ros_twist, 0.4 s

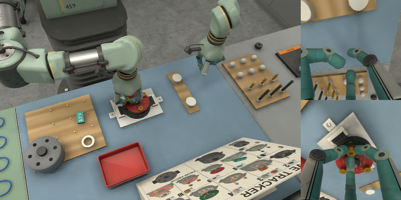R 474 39 60, 0 0 -100, -38 93 0, 14, tips 0 -15 146, 13 9 146, -13 6 146. L 459 358 80, 0 0 -100, -94 -34 -1, 9, tips 0 0 147, 16 -10 108, -16 -10 109. Base. Camera 845 -93 721, -44 27 -86, 40 91 8

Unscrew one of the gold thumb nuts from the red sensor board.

right_twist: {linear: {x: 0.002, y: 0.004, z: -0.002}, angular: {x: 0.02, y: 0.00, z: 2.18}}
right_gripper: {position: 0.000}
right_thumb: {thumb_x: 0.000, thumb_y: 0.009, thumb_z: -0.002}
right_index: {index_x: -0.012, index_y: -0.010, index_z: -0.007}
right_middle: {middle_x: 0.013, middle_y: -0.004, middle_z: -0.005}
left_twist: {linear: {x: 0.000, y: 0.000, z: 0.000}, angular: {x: 0.00, y: 0.00, z: 0.00}}
left_gripper: {position: 0.010}
left_thumb: {thumb_x: 0.000, thumb_y: 0.000, thumb_z: 0.000}
left_index: {index_x: 0.000, index_y: 0.000, index_z: 0.000}
left_middle: {middle_x: 0.000, middle_y: 0.000, middle_z: 0.000}
cmd_vel: {linear: {x: 0.000, y: 0.000}, angular: {z: 0.000}}
